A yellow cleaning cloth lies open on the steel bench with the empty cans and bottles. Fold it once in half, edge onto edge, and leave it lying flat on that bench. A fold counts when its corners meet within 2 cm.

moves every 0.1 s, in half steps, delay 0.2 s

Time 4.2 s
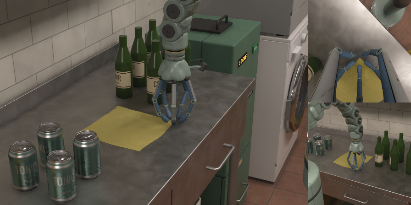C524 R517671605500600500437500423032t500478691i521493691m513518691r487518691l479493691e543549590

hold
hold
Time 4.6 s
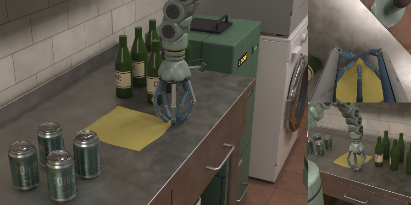C524 R517671605500600500437500423032t500478691i521493691m513518691r487518691l479493691e543549590

hold
Rt500502500i498501500m499498500r501499500l502501500
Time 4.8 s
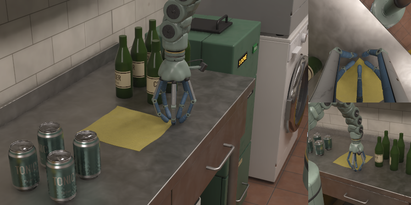C524 R517671605500600500437500423032t500478691i521493691m513518691r487518691l479493691e543549590

Rt500504500i496501500m497496500r502497500l504501500
Rt500504500i496501500l504501500
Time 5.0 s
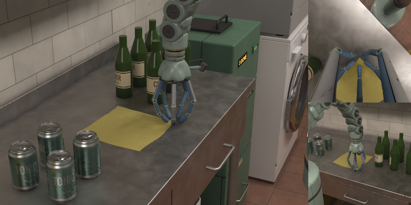C524 R517671605500600500437500423030t500479691i520494691m512517691r487517691l480494691e543549590

Rt500504500i496501500m497496500r502497500l504501500
Rt500504500i496501500m497496500r502497500l504501500
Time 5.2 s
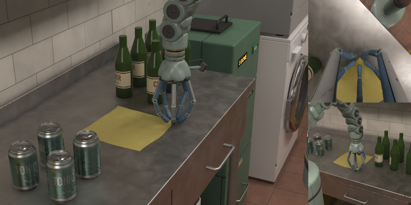C524 R517671605500600500437500423024t500482691i517494691m510514691r489515691l483494691e543549590

Rt500504500i496501500m497496500l504501500
Rt500504500i496501500m497496500r502497500l504501500
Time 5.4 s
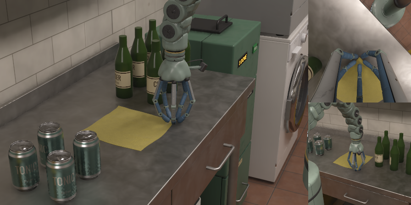C524 R517671605500600500437500423020t500484691i516495691m509513691r490514691l484495691e543549590

Rt500504500i496501500m497496500r502497500l505501500
Rt500504500i496501500m497496500l505501500
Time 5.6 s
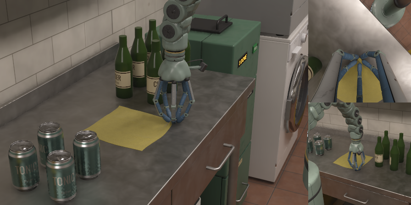C524 R517671605500600500437500423014t500487691i513496691m507510691r491512691l487496691e543549590

Rt500504500i496501500m497496500r502497500l505502500
R500504500t500504500i495501500m497496500l505502500
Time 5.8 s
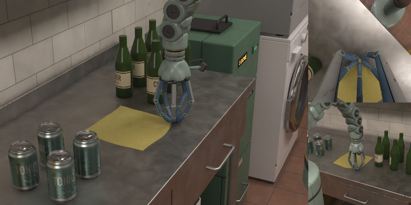C524 R517671605500600500437500423010t500490691i510497691m505507692r492511691l490497692e543549590

Rt500505500i495502500m497495500r502497501l505502500
Rt500505500i494502500m496495500r503496501l506502500
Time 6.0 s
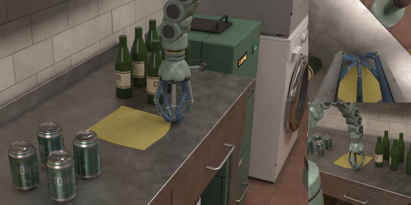C524 R516671605500600500437500423008t500491692i509497692m505507692r492511691l491497692e543549590

Rt500506500i493502499m496494499r503496500l507502499
Rt500507499i492503498m495493498r501498499l508503498
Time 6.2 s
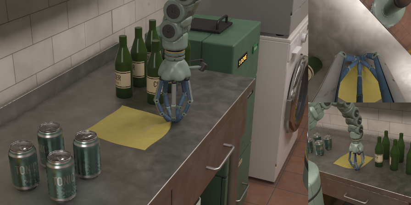C524 R516670605500600500437500423007t500492692i508497693m505506693r493510692l492497693e543549590

Rt500509499i491503498m494492498l509503498
R501506498t500509498l509503498
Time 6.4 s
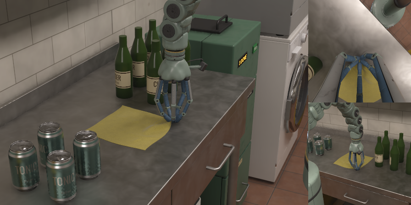C524 R516670605500600500437500423006t500493693i508497693m504506693r493510693l493498693e543549590

Rt500509496i490503495m493491495r505493497l511503495
R502506501t500521489i474508486m484477486r515479489l526509486
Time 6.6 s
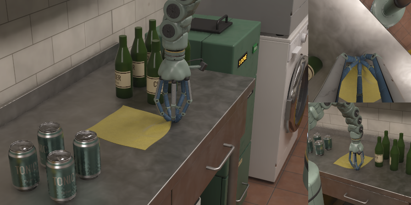C524 R516670605500600500437500423004t500494694i507498694m504505694r493510692l493498694e543548590

Rt500531483i461513476m476466476r523469480l539513476
R502504501t500534482i457514473m473463473r525465477l543514473
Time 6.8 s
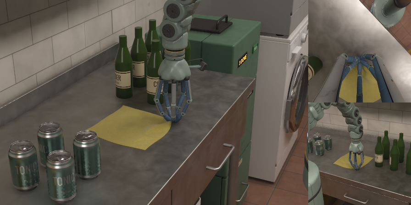C524 R516670605500600500437500423004t500494693i506498693m504505693r493509692l494498693e543549590

hold
R501504498
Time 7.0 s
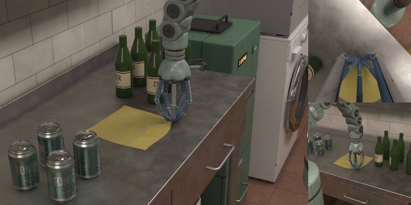C524 R517670605500600500437500423003t500495693i506498693m504505693r494509692l494498693e543549590

hold
hold
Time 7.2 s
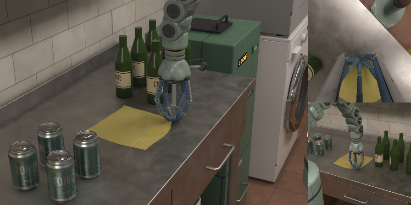C524 R517670605500600500437500423002t500495693i506498693m504505693r494509692l494498693e543549590

hold
R491486497
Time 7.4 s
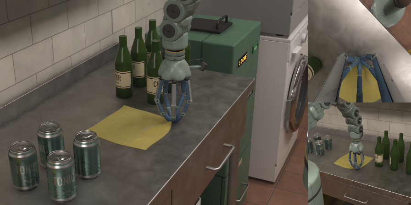C524 R517670605500600500437500423002t500495693i506498693m504505693r494509692l494498693e543549590

R478470495500502500500
R458462492500508500500
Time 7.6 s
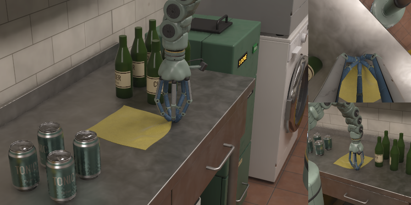C524 R516669604500600500437500423002t500495693i506498693m504505693r494508691l494498693e543548590

R439466492500514500500
R424476494500518500500
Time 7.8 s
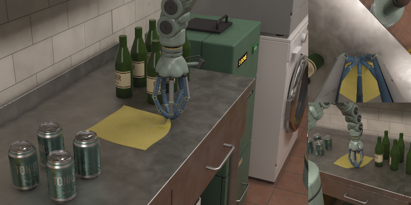C524 R510664603500600500434500425002t500495693i506498693m504505693r494508691l494498693e542546588

R419484496500520500500
R417492497499524502500
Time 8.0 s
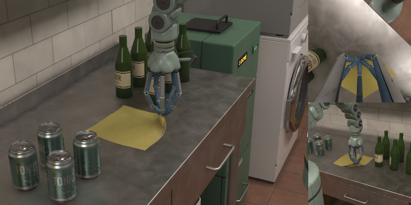C524 R504662603500600500430500429002t500495693i506498693m504505693r494508691l494498693e538547587

R417498497501526504500
R422504495503526509500
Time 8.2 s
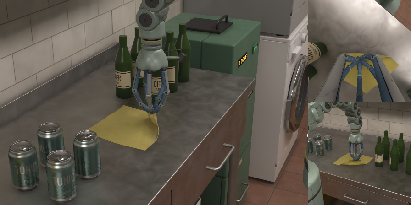C524 R494661603500600500423500437002t500495693i506498693m504505693r494508691l494498693e534552586

R429506493505526516500
R440504503508528522500
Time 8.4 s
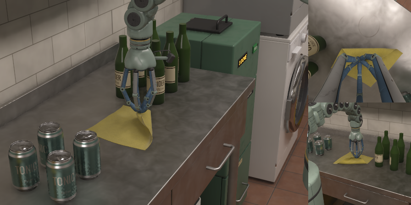C524 R487662602498600500418499442002t500495693i506498693m504505693r494508691l494498693e531558585

R456506511506530521500
R471506518503532518500
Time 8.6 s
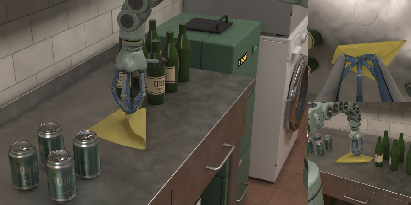C524 R479662603490599504412493453002t500495693i506498693m504505693r494508691l494498693e530559583

R478504520501532515500
R485502520500532513500
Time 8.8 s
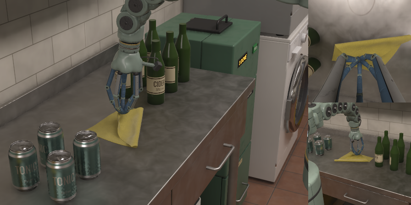C524 R476663605485599506407488464002t500495693i506498693m504505693r494508691l494498693e530559583

R487502521498532512500
R488502523497534514500
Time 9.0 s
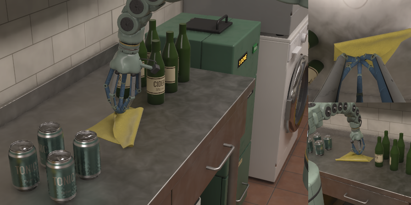C524 R474663607481598508405484475002t500495693i505498693m504505693r494508691l494498693e530559583

R487502525497534514500
R489502528497532514500
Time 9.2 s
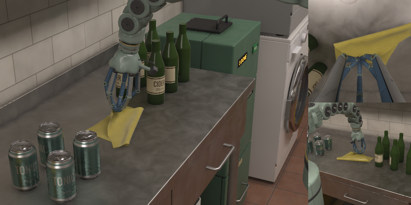C524 R472663610477597510403479487002t500495693i505498693m504505693r494508691l494498693e531560584

R493504527496532511500
R495502528496532511500
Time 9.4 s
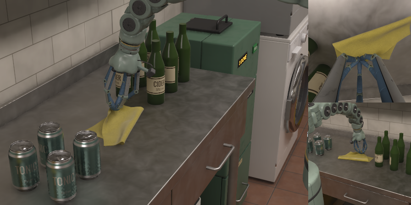C524 R471663612475596511403475496002t500495693i505498693m504505693r494508691l494498693e531560585

R499500529495534509500
R508502526494534506500
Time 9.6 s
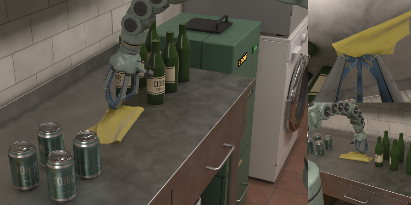C524 R470663616472595513405471511001t500495693i505498693m504505693r494508691l494498693e532560586

R514502522492534504500
R520500517491534501500
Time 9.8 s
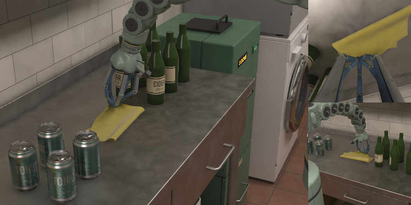C524 R471663618472595513407470521001t500495693i505498693m504505693r494508691l494498693e532561587

R521498511490532499500t500533482
R524500510489532496500
